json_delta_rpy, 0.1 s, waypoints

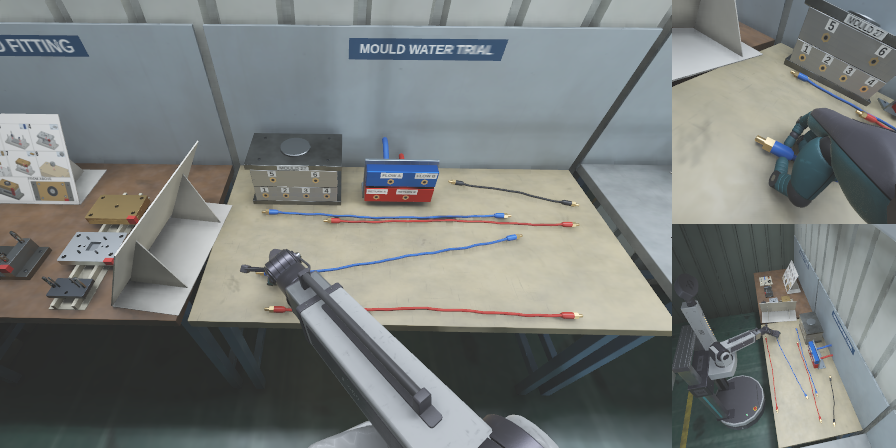R 557 374 -3, -5 28 -96, 100 0 -5, 0, tips 18 34 104, 19 65 104, 7 32 70, -8 29 64, -18 31 56. Base. Camera 32 174 822, 66 1 -75, 2 -100 0

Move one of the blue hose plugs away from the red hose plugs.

{"arm": {"position": {"x": -0.2, "y": -0.1, "z": -0.5}, "grip": 0.13, "thumb": {"thumb_x": -1.0, "thumb_y": -11.1, "thumb_z": 0.5}, "index": {"index_x": -1.7, "index_y": 7.8, "index_z": 0.3}, "middle": {"middle_x": 0.0, "middle_y": 0.5, "middle_z": 8.0}, "ring": {"ring_x": -0.1, "ring_y": -0.5, "ring_z": 4.6}, "little": {"little_x": 0.8, "little_y": -0.5, "little_z": 3.9}}, "base": {"forward": -0.1, "left": -0.1, "turn_left": 0.0}}
